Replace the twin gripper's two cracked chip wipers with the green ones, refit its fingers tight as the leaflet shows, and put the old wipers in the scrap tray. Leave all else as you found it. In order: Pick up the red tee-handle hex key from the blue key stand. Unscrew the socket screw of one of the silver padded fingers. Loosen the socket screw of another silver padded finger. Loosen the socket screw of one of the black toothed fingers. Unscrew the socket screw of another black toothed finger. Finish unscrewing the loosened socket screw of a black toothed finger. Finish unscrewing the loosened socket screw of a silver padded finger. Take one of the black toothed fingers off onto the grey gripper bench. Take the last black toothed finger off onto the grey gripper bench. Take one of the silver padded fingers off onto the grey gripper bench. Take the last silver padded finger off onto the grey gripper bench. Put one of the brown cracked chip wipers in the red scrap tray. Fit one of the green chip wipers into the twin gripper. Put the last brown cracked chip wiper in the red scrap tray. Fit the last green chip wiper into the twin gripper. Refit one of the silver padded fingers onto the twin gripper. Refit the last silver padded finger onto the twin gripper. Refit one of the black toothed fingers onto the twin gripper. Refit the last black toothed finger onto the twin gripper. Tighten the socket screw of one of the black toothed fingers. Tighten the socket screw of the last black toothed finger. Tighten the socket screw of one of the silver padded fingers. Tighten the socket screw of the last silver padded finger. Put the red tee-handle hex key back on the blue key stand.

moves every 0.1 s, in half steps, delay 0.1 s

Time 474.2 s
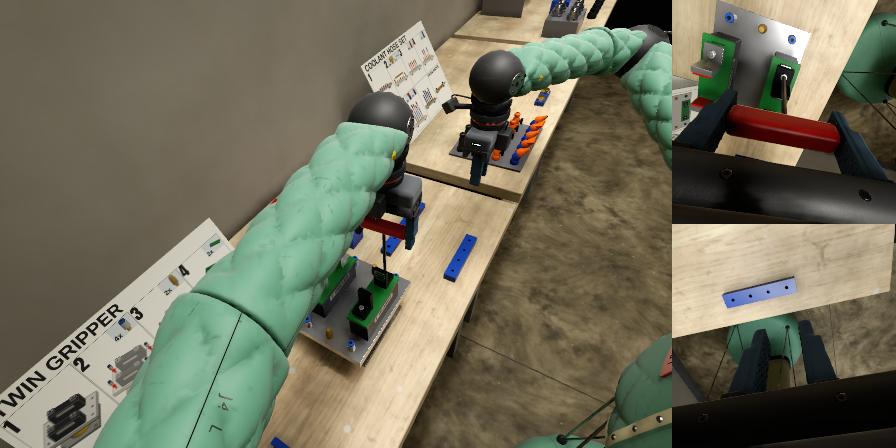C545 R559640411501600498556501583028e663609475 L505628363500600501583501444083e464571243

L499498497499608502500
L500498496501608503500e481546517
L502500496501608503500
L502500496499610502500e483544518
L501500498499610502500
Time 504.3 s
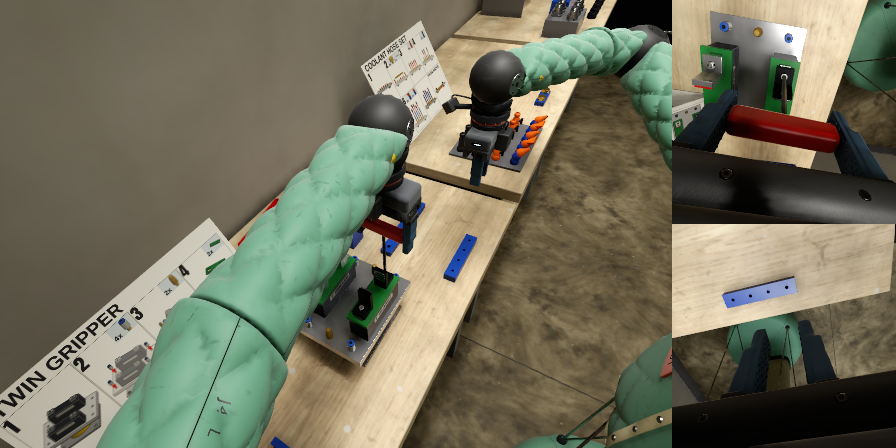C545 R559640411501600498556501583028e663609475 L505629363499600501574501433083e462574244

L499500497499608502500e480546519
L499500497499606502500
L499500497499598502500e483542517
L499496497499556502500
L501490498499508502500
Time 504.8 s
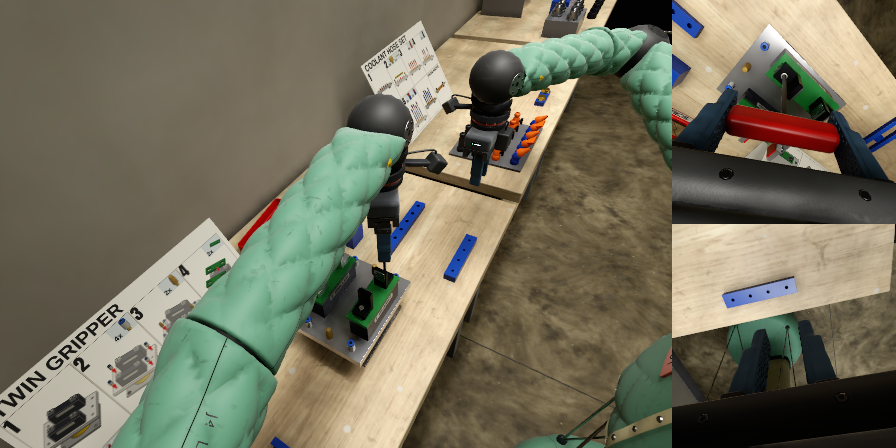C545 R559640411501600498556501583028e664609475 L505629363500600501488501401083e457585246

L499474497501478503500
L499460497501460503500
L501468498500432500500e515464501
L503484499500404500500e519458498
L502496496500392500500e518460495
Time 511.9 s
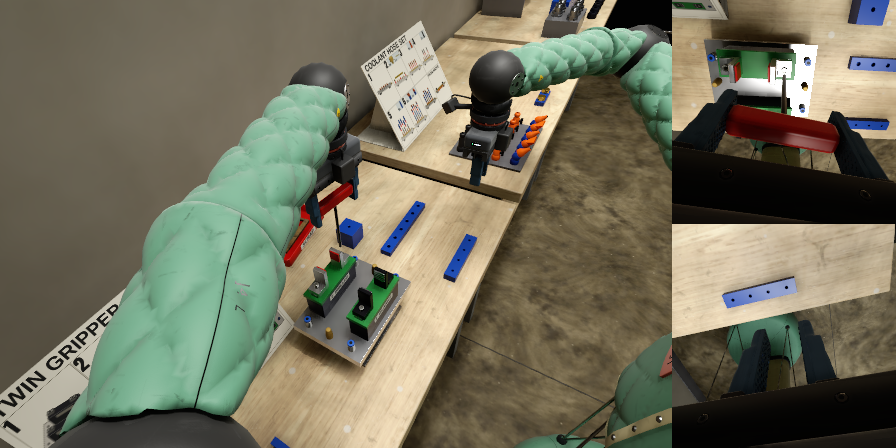C545 R559640411501600498556501583028e664609475 L484622377500600499561501579083e474554251

L501498498500392500500
L501496498500392500500
L501496498500392500500e543454522
L502496496500400500500
L500494496500432500500
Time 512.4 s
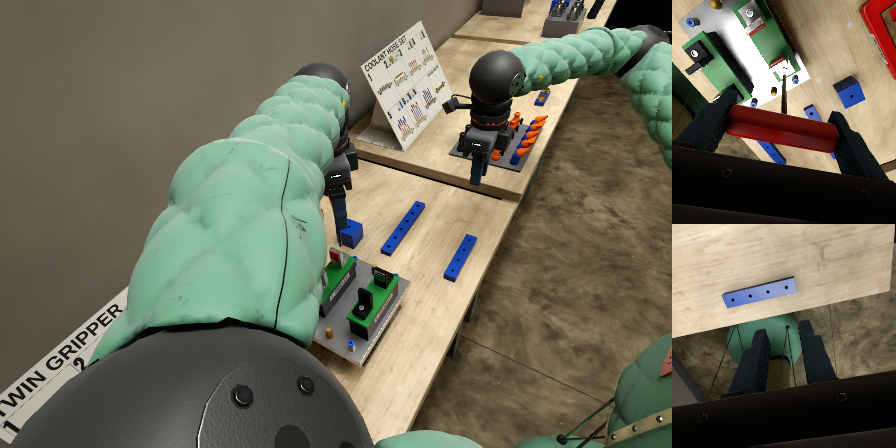C545 R559640411501600498556501583028e664609475 L484622377500600500467501595083e486541252

hold
L499498497
hold
hold
hold
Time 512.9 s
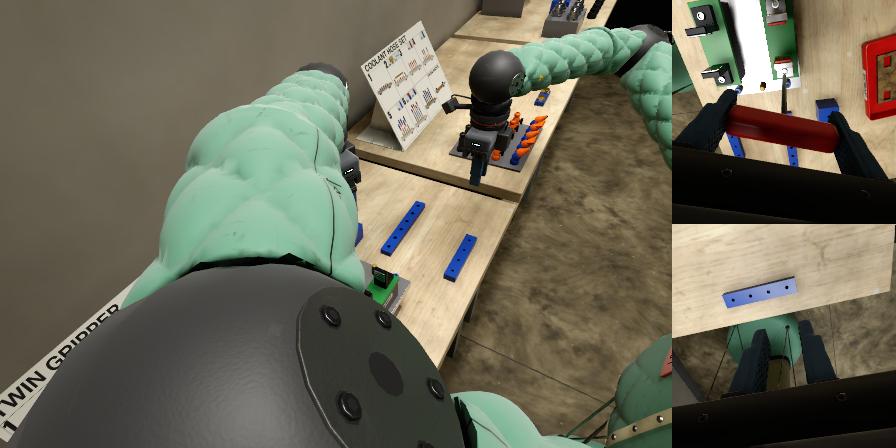C545 R559640411501600498556501583028e663608475 L484622377501600500441501581083e490537253

L502496496502490501500
L502500496502480501500
L499508497500470500500
L498518499500464500500
L500518500500462500500
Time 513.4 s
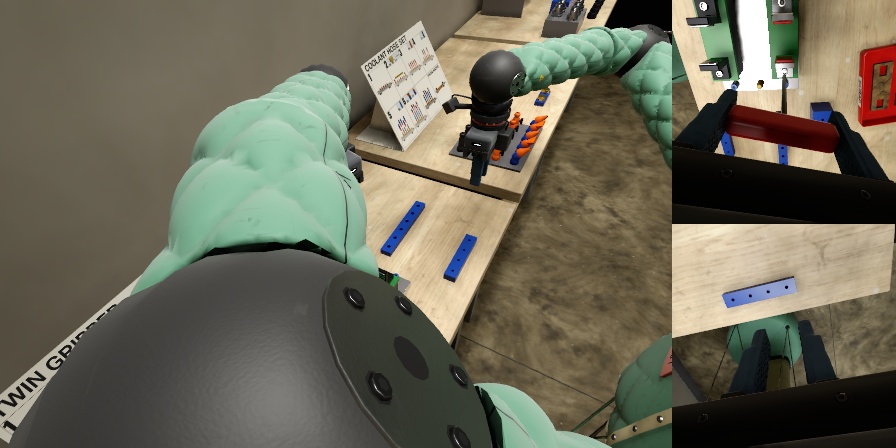C545 R559640411501600498556501583028e663608475 L485623376500600500431500572083e491535254

L501514498500466500500
L502508496500478500500
L502506496
L502504496
L500504496
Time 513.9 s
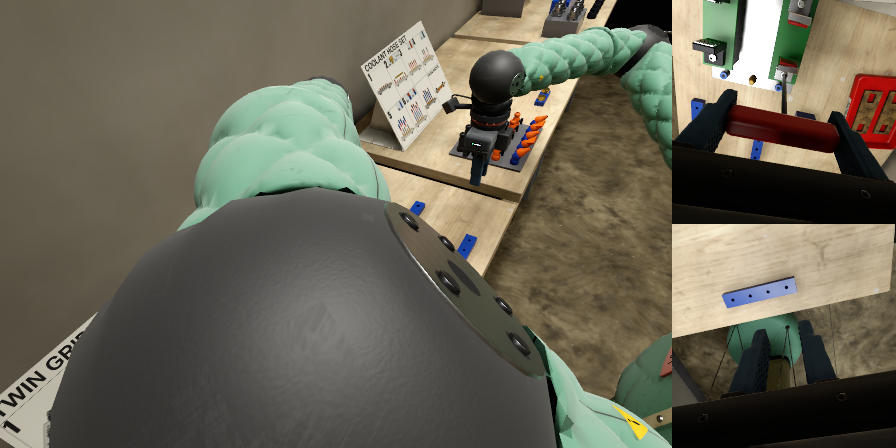C545 R559640411501600498556501583028e663608475 L485627377500600500416500554083e494533256

hold
hold
L501498498
hold
hold
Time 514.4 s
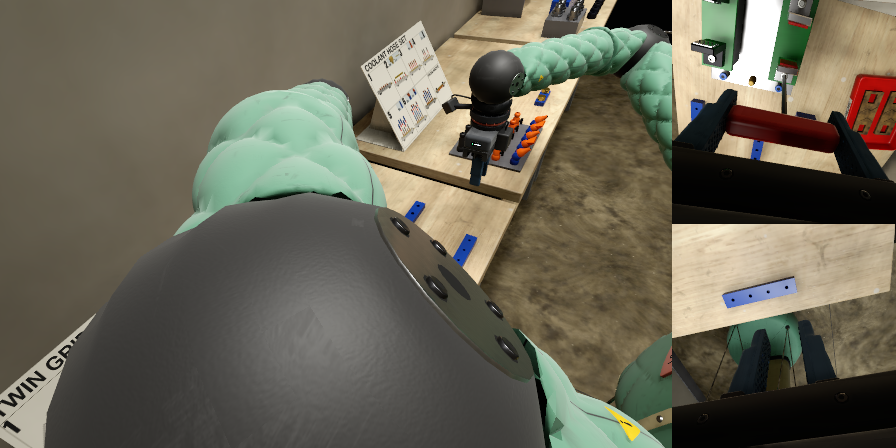C545 R559640411501600498556501583028e663608475 L485628377501600500416501554083e494533256

hold
hold
L499500497
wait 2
L499500497502546501500e471528504
L500500496502592501500
L500500496502614501500
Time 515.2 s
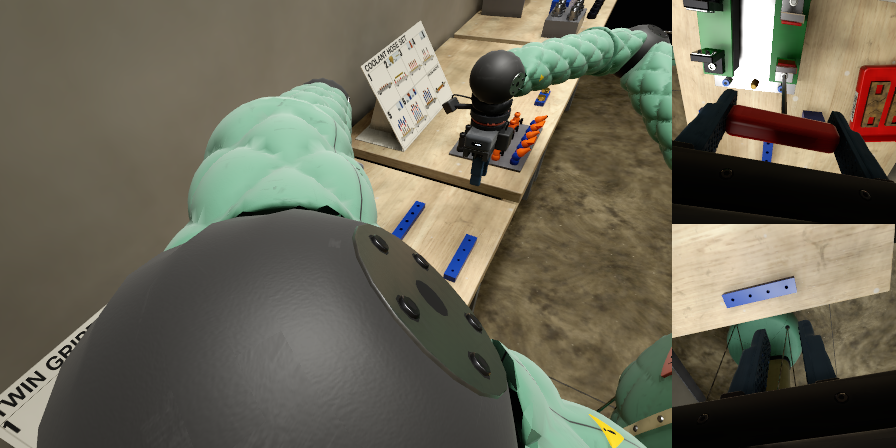C545 R559640411501600498556501583028e663608475 L485628377500600499429501570083e492535256

L499500497500614500500
L499500497500614500500e445562500
L499500497502612501500
L499500497502616501500e451562501
L499500497502614501500
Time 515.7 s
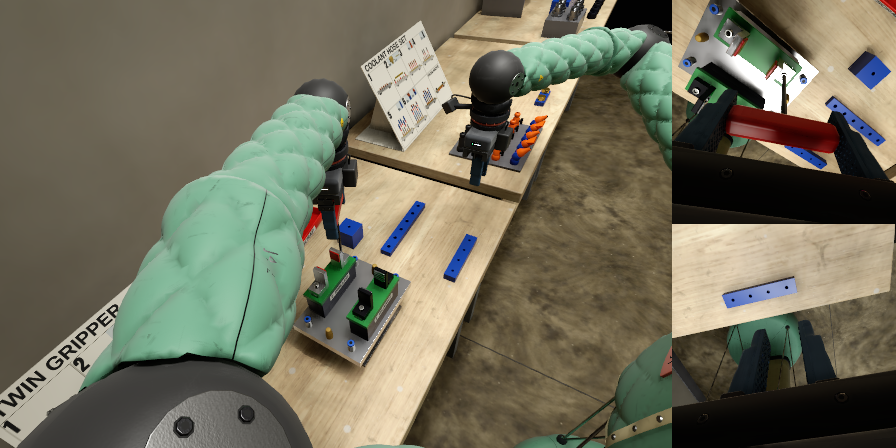C545 R559640411501600498556501583028e663608475 L484628377500600499524501597083e478549252

L499502497503612499500e460558505
L499502497502614501500
L499502497502614501500
L499502497502612501500e466556511
L499502497500614500500
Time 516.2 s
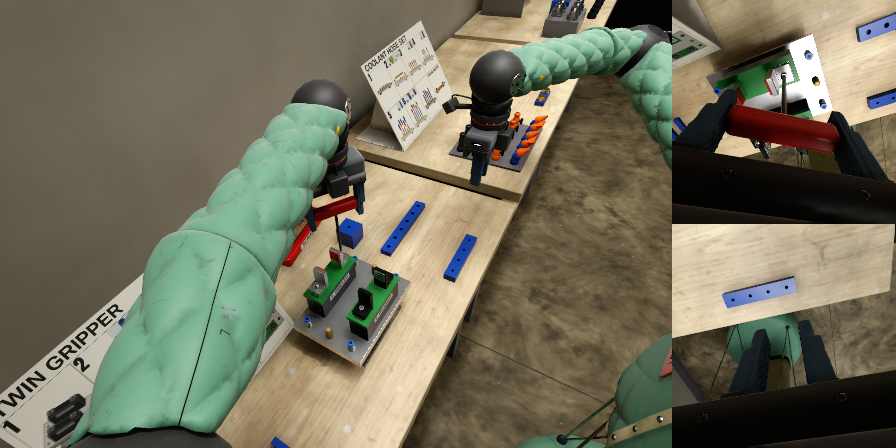C545 R559640411501600498556501583028e664609475 L484628377499600499596501529083e469563252

L499502497502612501500e473552511
L499502497502614501500
L499500497502612501500e476550513
L501500498500614500500
L501500498500612500500e480546515
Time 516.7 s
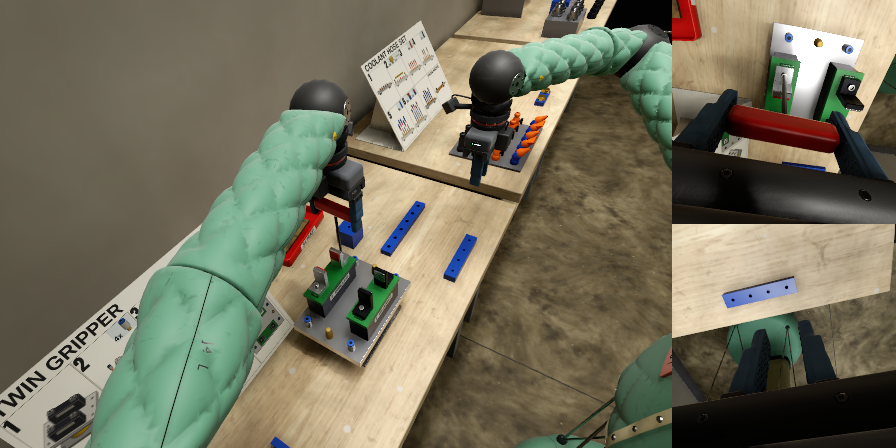C545 R559640411501600498556501583028e664609475 L484628377499600500575501434083e462574252

L501500498502614501500
L501500498502612501500e483544512
L499500497502616501500
L499500497500616500500e484542515
L499500497500614500500
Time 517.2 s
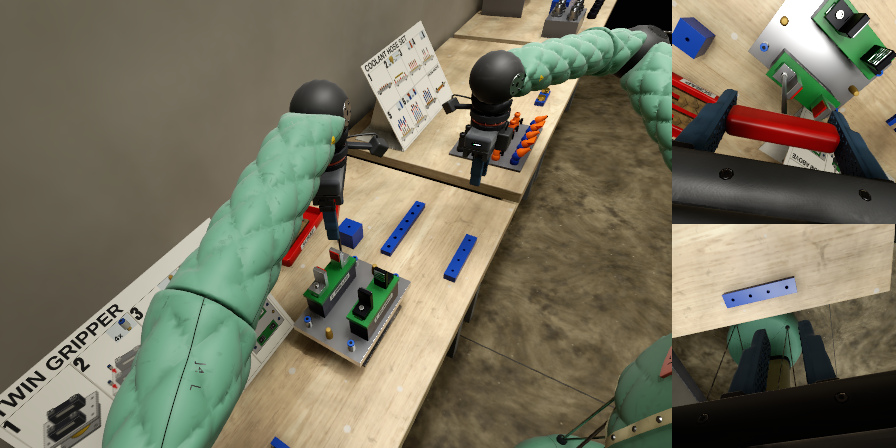C545 R559640411501600498556501583028e664609475 L484628377500600501482501402083e458585254

L501500498501612503500e488538516
L502500496501612503500
L501498498502604501500e491536515
L501496498500562500500
L500488500500510500500
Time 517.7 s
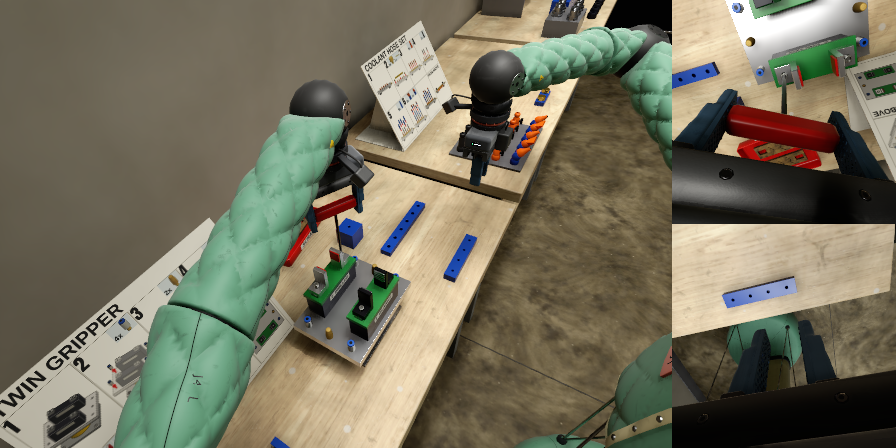C545 R559640411501600498556501583028e664609475 L484628377501600501409501459083e455593255

L500472500501478503500
L501460498501460503500
L502470496502430501500e510472502
L500488496501404498500e511470501
L499494497501390498500e511470501
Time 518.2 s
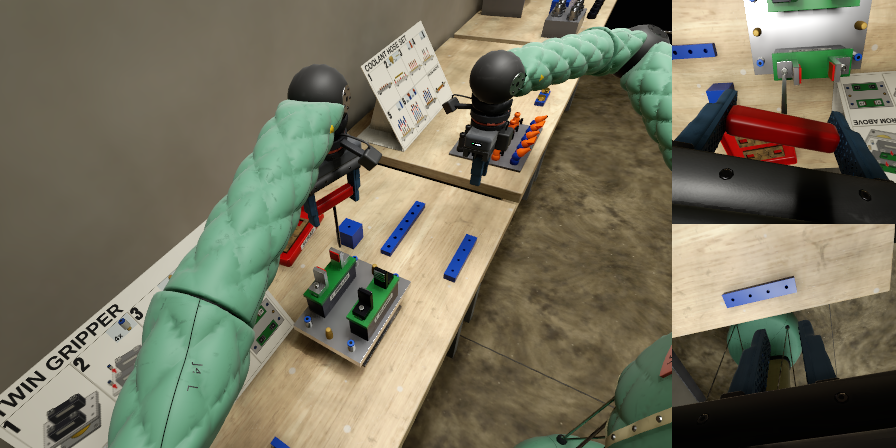C545 R559640411501600498556501583028e664609475 L484623377500600501431501428083e457589255

L500498496500388500500
L502498496502386501500e513470501
L502496496502386501500
L502494496501386498500e515466501
L503496495501388498500
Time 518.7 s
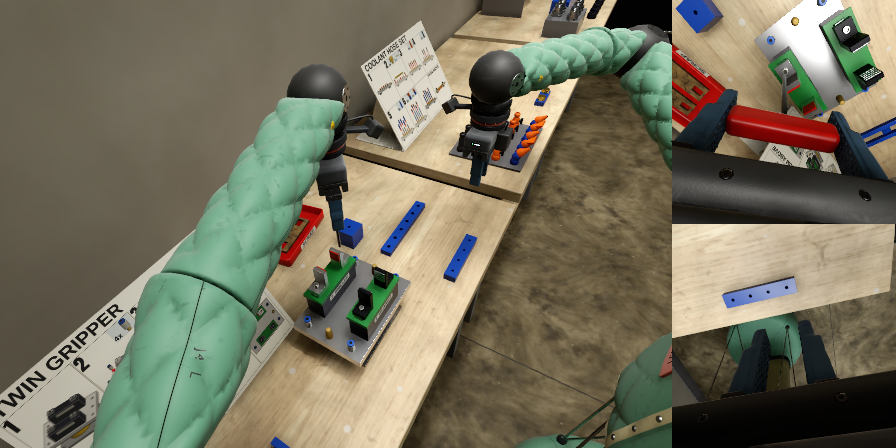C545 R559640411501600498556501583028e664609475 L484623378499600501526501404083e460579253

L502496496500388500500
L501496498500384500500e519464507
L500496500502386501500
L501496498502384501500e524458505
L500496496500388500500
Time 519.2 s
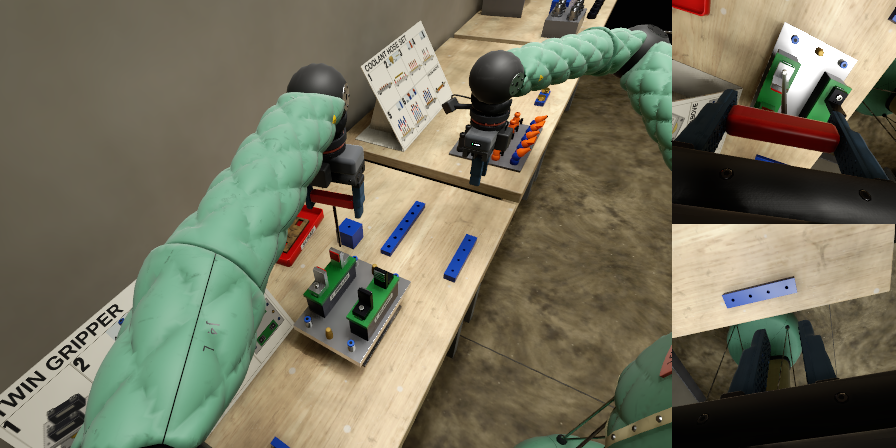C545 R559640411501600498556501583028e664608475 L484623378499600500596501473083e466568252

L500496496501386498500e525458507
L500498496500386500500
L502496496500386500500
L502496496500384500500e533458513
L502496496502386501500
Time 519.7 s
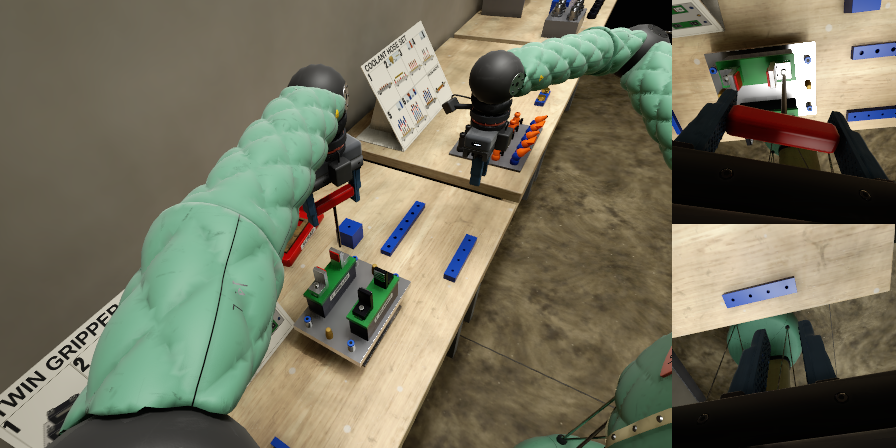C545 R559640411501600498556501583028e664608475 L484623377500600499573500569083e473556251

L502496496500384500500e541452517
L502496496500386500500
L502496496500388500500
L502496496500388500500e547452527
L501496498500386500500
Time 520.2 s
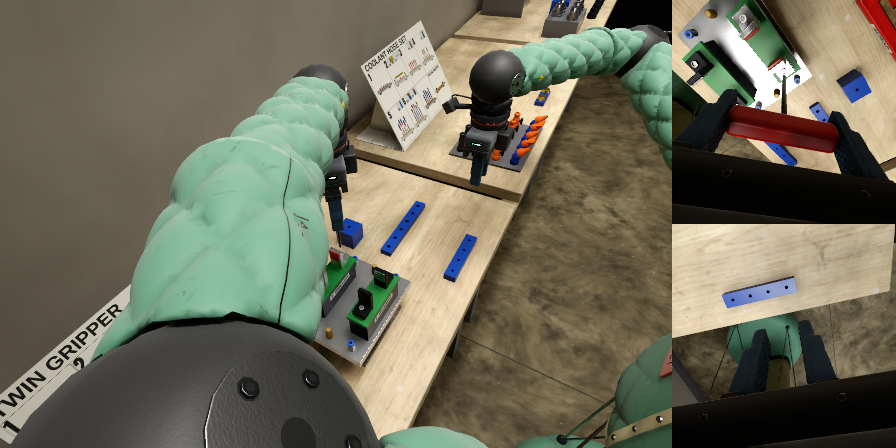C545 R559640411501600498556501583028e664609475 L484623377500600500477501597083e484542252

L501496498500394500500
L499498497500430500500
hold
hold
hold
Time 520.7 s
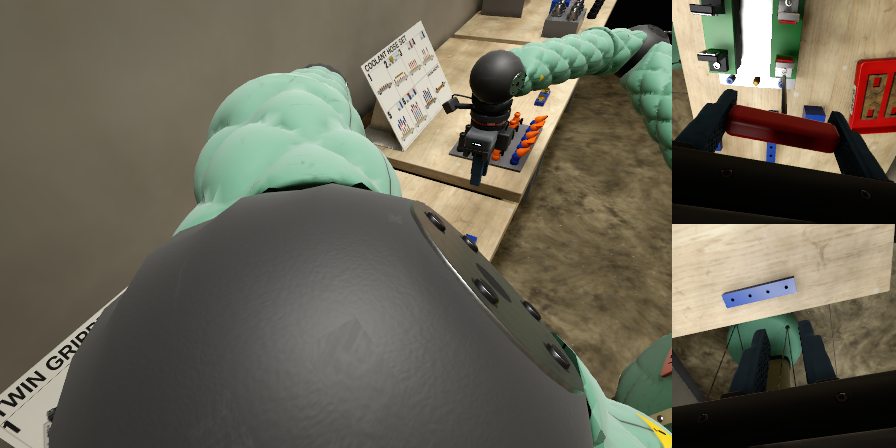C545 R559640411501600498556501583028e663608475 L484623377501600500425501566083e495532255

L502506496500490500500
L504516495502480501500
L504518495502476501500
L502512496500476500500
L502508496
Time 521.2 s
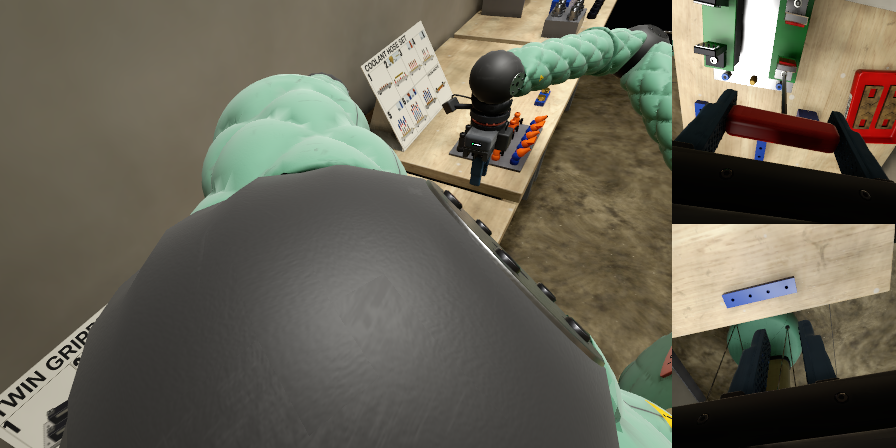C545 R559640411501600498556501583028e663609475 L485626377500600500417500555083e496531256

L501506498500496500500
L501504498
L502504496
hold
hold
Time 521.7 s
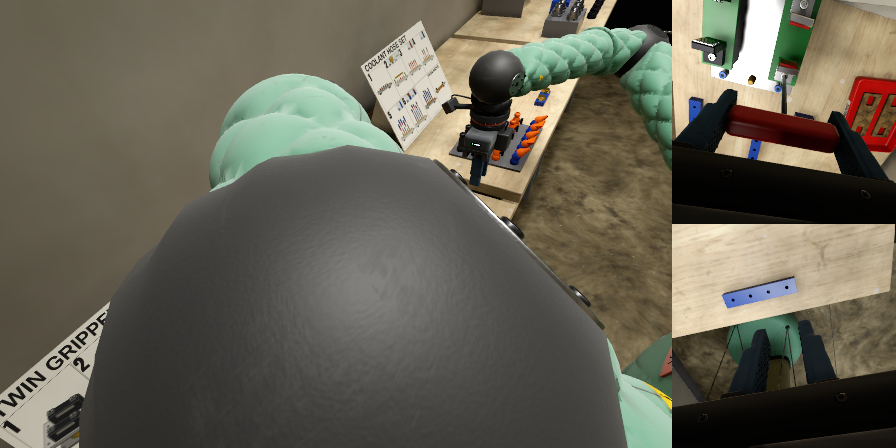C545 R559640411501600498556501583028e663608475 L485628377500600500414500552083e497531257

hold
L502498496501544498500
L502498496501590498500e442552497
L499500497501612498500
L501500498501612498500
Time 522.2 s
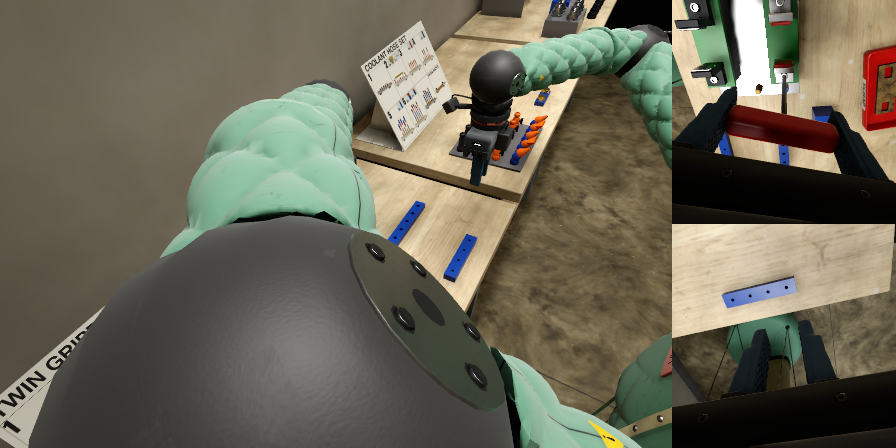C545 R559640411501600498556501583028e663608475 L485628377500600500442500582083e492535256

L501498498501614498500
L501498498501614498500e445564500
L499498497501614498500
L499498497502614501500
L499498497503614499500e454562503
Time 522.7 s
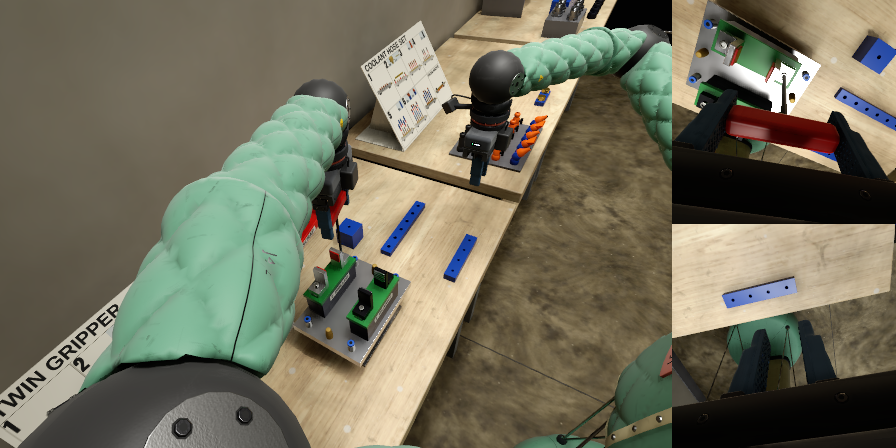C545 R559640411501600498556501583028e664609475 L484628377500600499540501592083e478549253

L499498497503614499500
L502500496502612501500
L502500496502612501500e465554508
L501500498500614500500
L501500498500612500500e472552513
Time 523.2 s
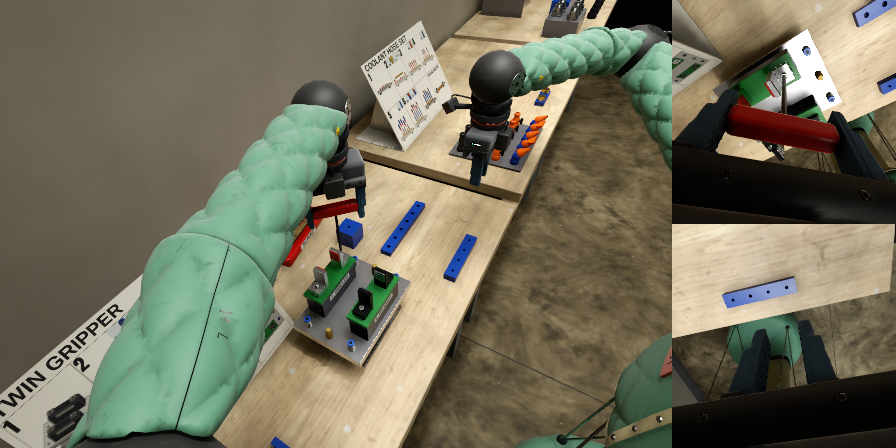C545 R559640411501600498556501583028e664608475 L484628377499600500599501513083e468563251

L501500498500614500500
L499500497501612498500e473552510
L500500496501612498500
L502500496502612501500e479546512
L502500496502612501500
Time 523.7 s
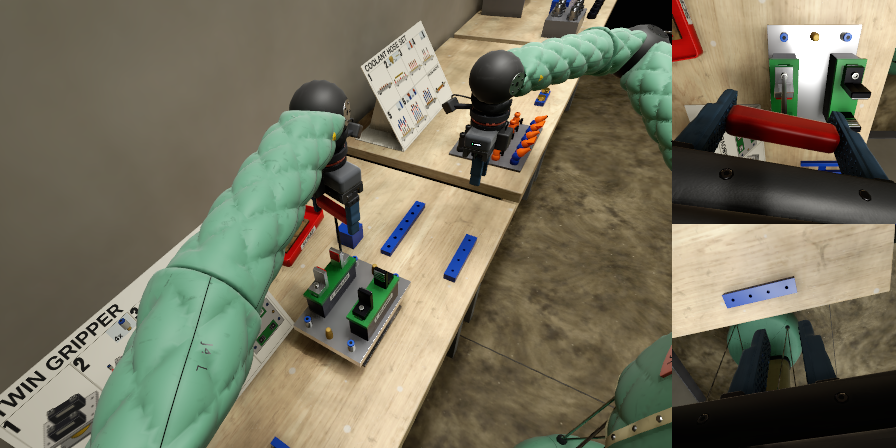C545 R559640411501600498556501583028e664608475 L484628377499600501561501421083e462575252

L501500498500612500500e483544518
L501500498498614499500
L503500499500614500500
L501498498500612500500e486540516
L502498496500614500500
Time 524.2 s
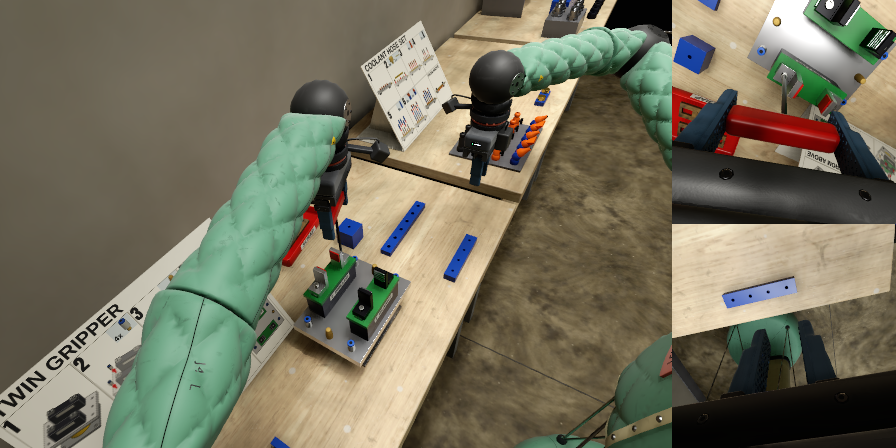C545 R559640411501600498556501583028e664609475 L484628377500600501465501406083e458585254

L502498496500614500500
L502498496500604500500e489536515
L502496496500558500500
L504490497500510500500
L504472497500478500500
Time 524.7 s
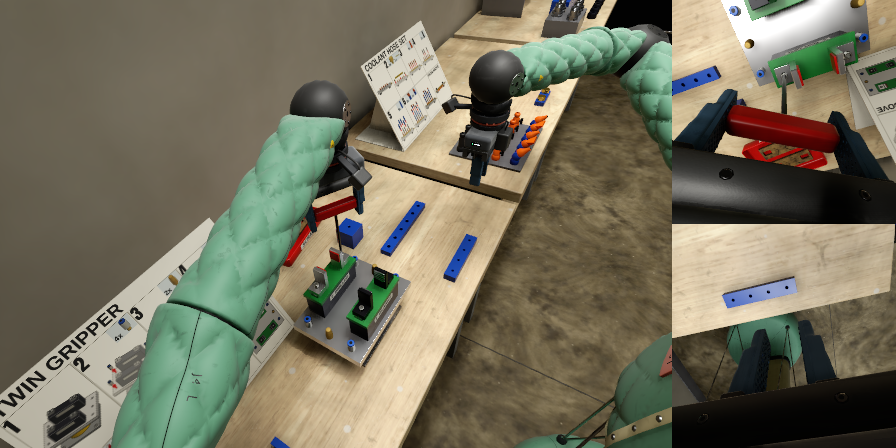C545 R559640411501600498556501583028e664608475 L485628377500600501409501458083e455592255

L504456495500460500500
L503466495500430500500
L500486496500402500500e513468501
L498498499501390498500e513468500
L498496499503388499500
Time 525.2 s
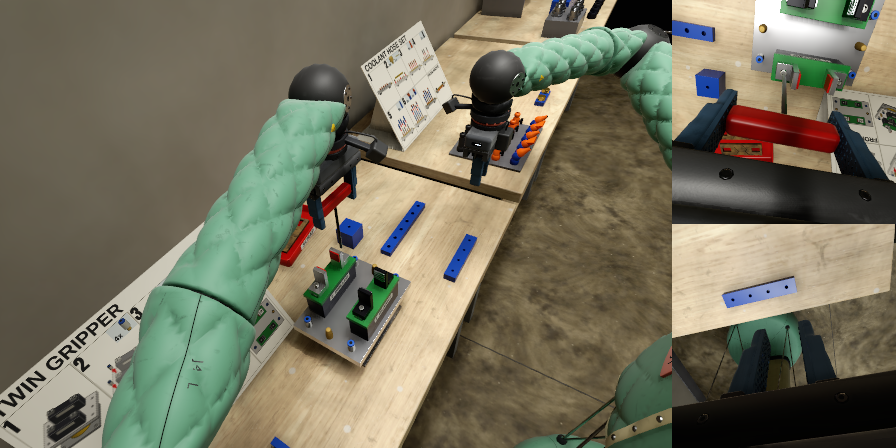C545 R559640411501600498556501583028e664608475 L485623377500600501449500414083e458585254

L499498497502386501500e513470501
L502496496500386500500
L502496496500388500500e516466503
L500496496500388500500
L500494496500386500500e519464502
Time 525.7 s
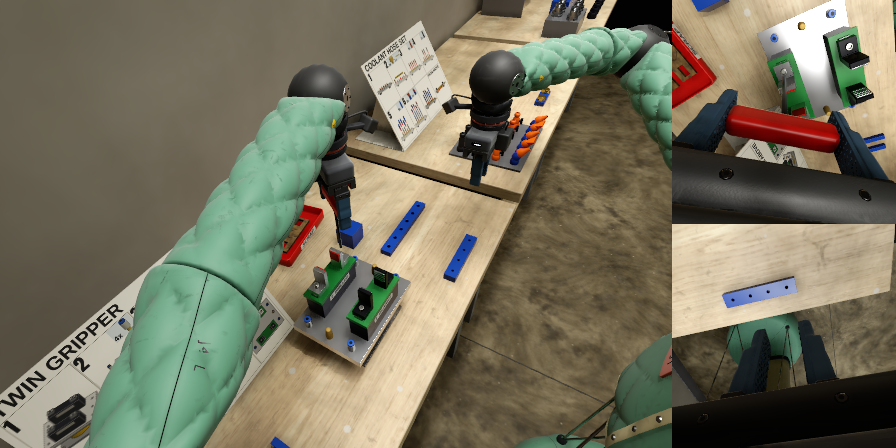C545 R559640411501600498556501583028e664609475 L484623377499600500547501412083e462575252

L499496497503384499500
L499498497502384501500e520462505
L500498496500386500500
L502496496500386500500e526456510
L501496498500388500500
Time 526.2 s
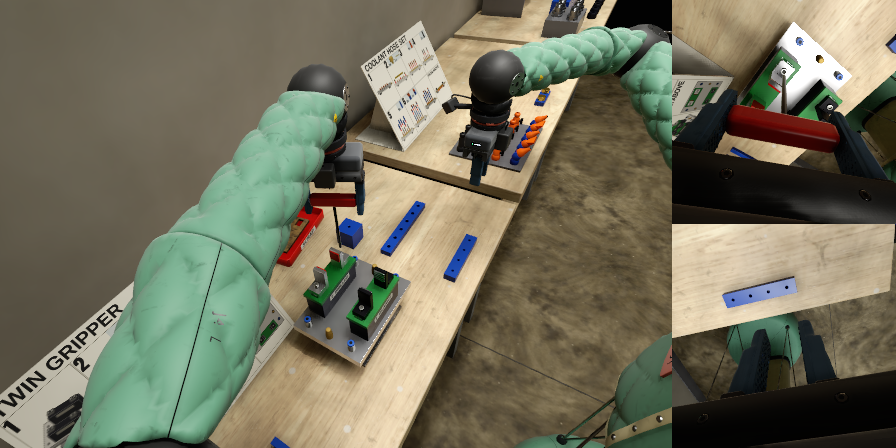C545 R559640411501600498556501583028e664608475 L484623377499600500600501497083e468564251

L501494498502386501500e532456513
L501496498502388501500
L502496496500386500500e535456514
L502496496501384498500
L502496496500386500500e540452519
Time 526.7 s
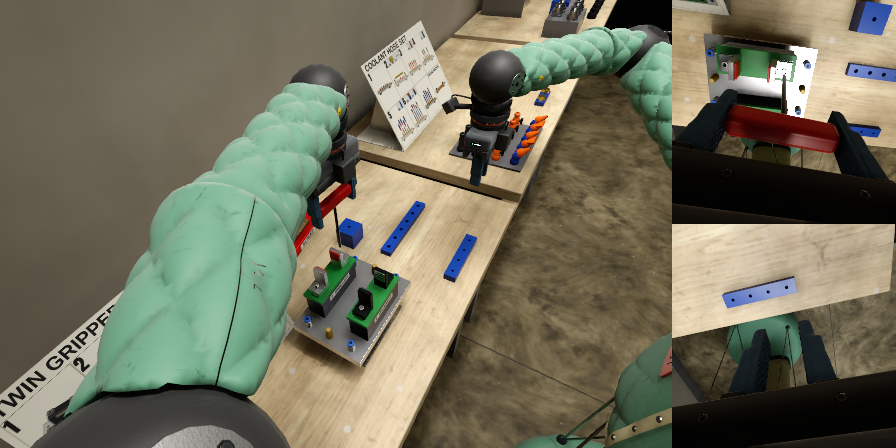C545 R559640411501600498556501583028e664609475 L484623377500600499554500584083e477551251

L502496496500386500500
L502496496500386500500e548450525
L502498496500384500500
L502496496500386500500
L501496498500392500500e555454533
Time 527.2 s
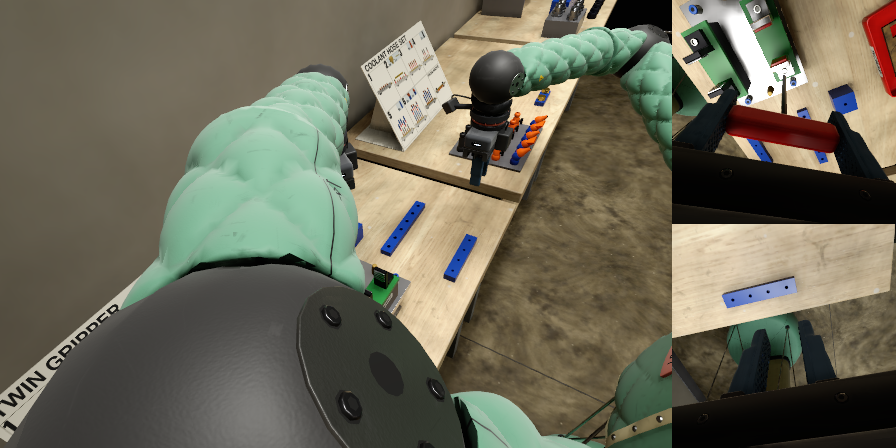C545 R559640411501600498556501583028e664609475 L484623377501600500455500589083e490537253

L501496498500430500500
hold
hold
hold
L500506496500490500500e480518510
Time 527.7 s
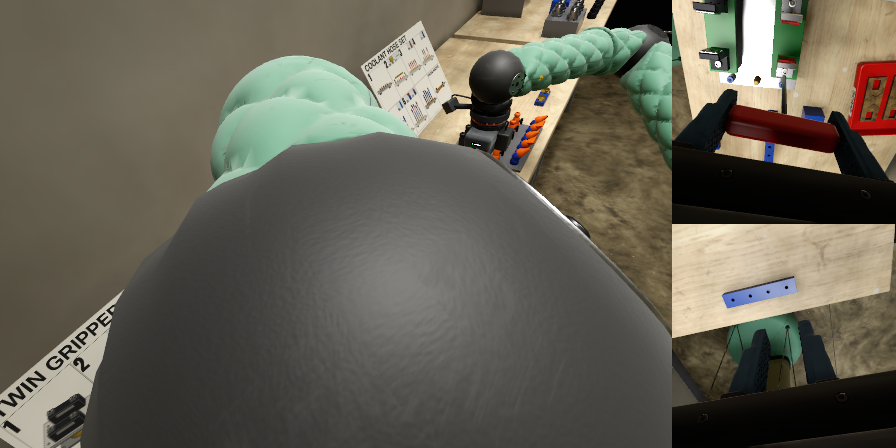C545 R559640411501600498556501583028e663608475 L484623377501600500423501564083e498530256

L502516496500480500500e471526511
L500518496500476500500e478520514
L500514496500478500500
L502510496502486501500
L504508497
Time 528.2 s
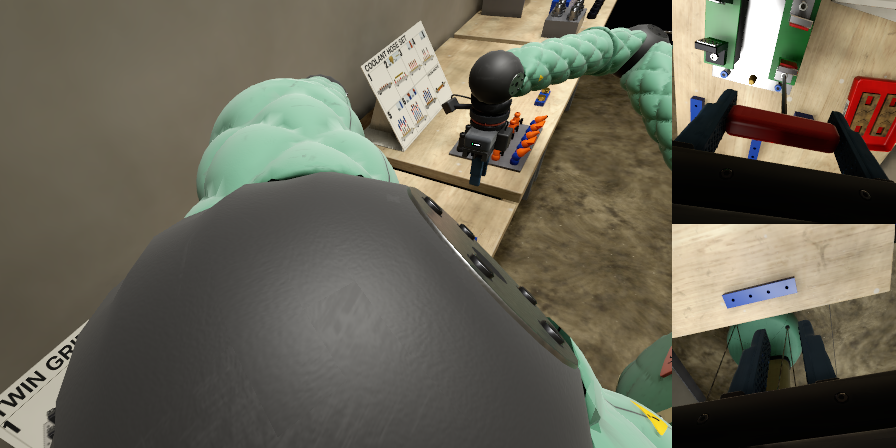C545 R559640411501600498556501583028e663608475 L484627376501600500414501550083e496532256

L501506498500498500500
L501506498
hold
L502500496
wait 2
L501498498500546500500
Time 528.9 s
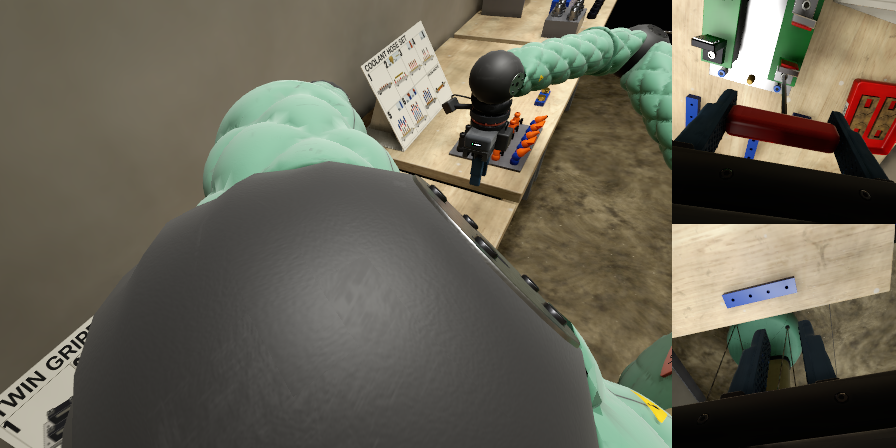C545 R559640411501600498556501583028e663608475 L485628377500600500413500549083e496532257

L501498498500592500500
L499498497501614498500
L499498497501614498500
L499498497501614498500e444564498
L501498498502614501500
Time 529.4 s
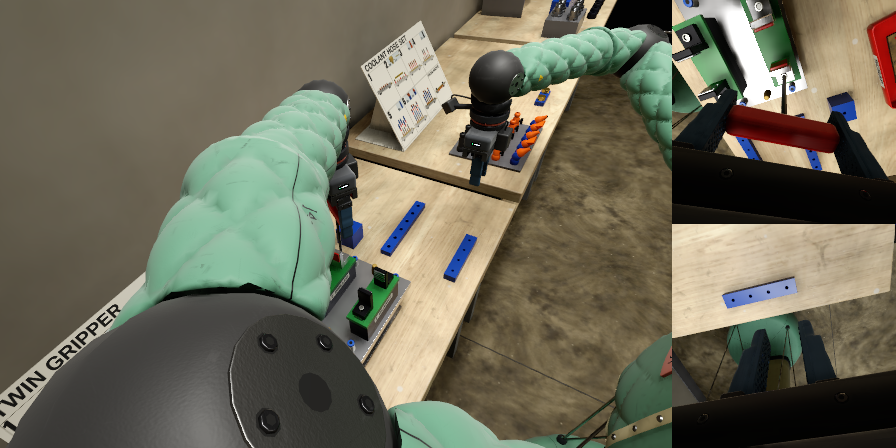C545 R559640411501600498556501583028e663608475 L484628377500600499468501595083e484543254

L502498496502616501500
L501498498502614501500e454560505
L499498497501616498500
L499498497501612498500
L499498497501612498500e463558507
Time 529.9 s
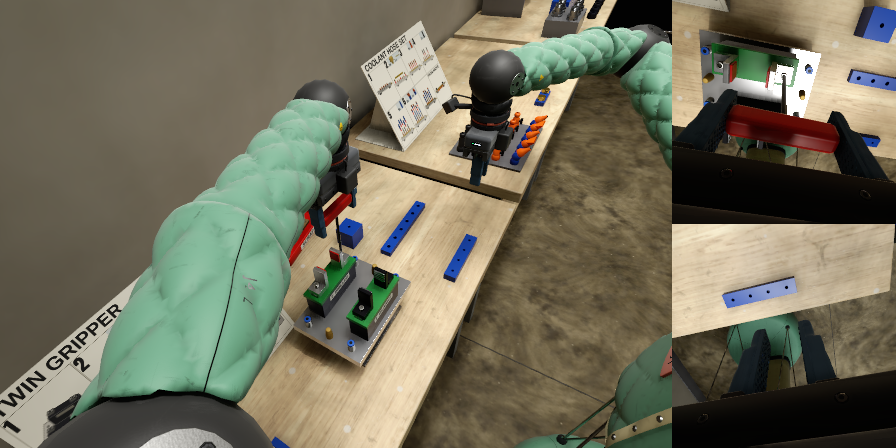C545 R559640411501600498556501583028e664608475 L484628377499600499566501575083e473557252

L499498497503612499500
L502498496502612501500e471550511
L501500498502612501500
L501500498500612500500e474550512
L499500497500612500500
